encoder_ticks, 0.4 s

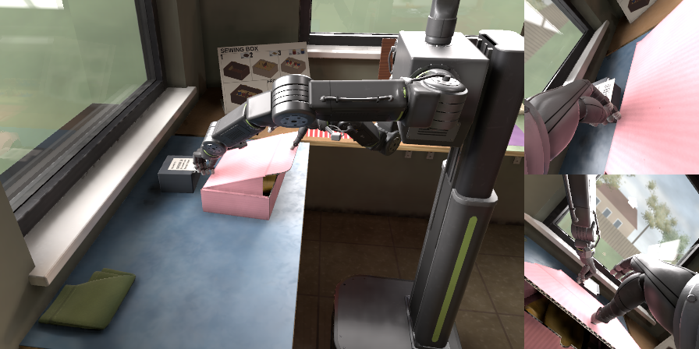R joints 4 7 -51 133 135 71 -140, 434 2 204, 65 5 -76, 76 6 65, 73, tips 13 -5 104, 18 81 105, 3 81 105, -11 81 103, -24 82 89. L joints 95 13 -138 62 -19 16 130, 648 45 93, 5 -7 -100, -63 78 -9, 0, tips 11 -55 96, 17 -35 102, 3 -39 102, -10 -42 102, -23 -44 91. Torso joints 727. Base. Camera 295 1093 753, 15 -84 -52, -98 -17 -1
2093,2132,1470,3563,3582,2857,460,73,13,-5,104,18,81,105,3,81,105,-11,81,103,-24,82,89,3132,2199,481,2753,1831,2229,3527,0,11,-55,96,17,-35,102,3,-39,102,-10,-42,102,-23,-44,91,727,0,0,2048

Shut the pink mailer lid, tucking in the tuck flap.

2046,2144,1433,3591,3478,2834,490,81,13,-10,103,18,82,105,3,82,105,-11,82,102,-24,82,89,3127,2199,482,2750,1830,2229,3524,0,17,-70,85,15,-22,95,4,-36,100,-10,-42,102,-23,-44,91,727,0,0,2048
